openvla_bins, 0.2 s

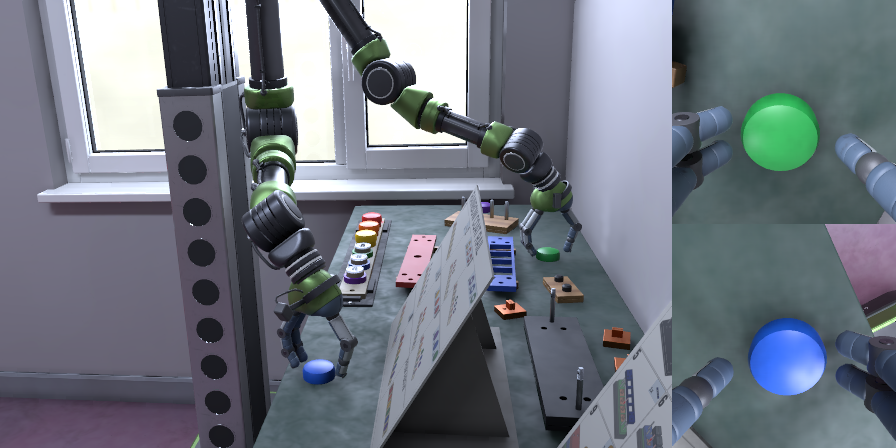R -27 218 1098, 5 95 30, -84 -12 53, 64, tips 0 -41 146, 12 40 146, -12 40 147. L 481 51 1561, 5 95 30, 100 -5 2, 64, tips 0 41 146, 12 -40 147, -12 -40 147. Base. Camera 557, -5 -95 -29

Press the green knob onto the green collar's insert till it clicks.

128 131 129 128 128 128 129 128 128 128 128 128 128 128 128 128 128 131 129 128 128 128 129 128 128 128 128 128 128 128 128 128 128 128 128
